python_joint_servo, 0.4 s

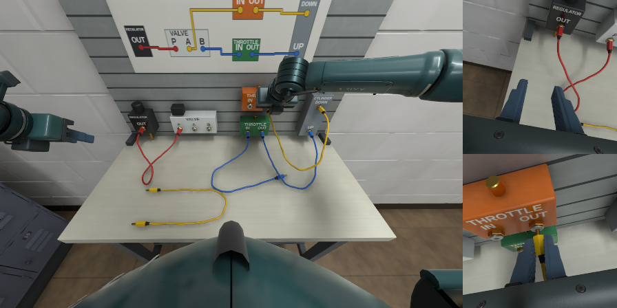R joints 110 33 -108 100 -118 64 -104, 603 -128 191, 70 0 -72, 0 -100 0, 13. L joints 74 96 -61 129 76 -67 37, 425 395 201, 63 2 -78, 1 -100 -1, 34. Torso joints 375. Base. Head 0 45. Camera 110 0 456, 71 0 -70, 0 -100 0
right.servo_j([1.915, 0.580, -1.890, 1.744, -2.064, 1.123, -1.808])
right.gripper.move(0.013)
left.servo_j([1.284, 1.680, -1.064, 2.247, 1.329, -1.171, 0.648])
left.gripper.move(0.034)
torso.move(0.375)
base.move(0.000, 0.000, 0.000)
head.move(-0.001, 0.780)

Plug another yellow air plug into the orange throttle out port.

right.servo_j([1.893, 0.550, -1.887, 1.654, -2.050, 1.092, -1.858])
right.gripper.move(0.000)
left.servo_j([1.282, 1.673, -1.064, 2.241, 1.327, -1.173, 0.648])
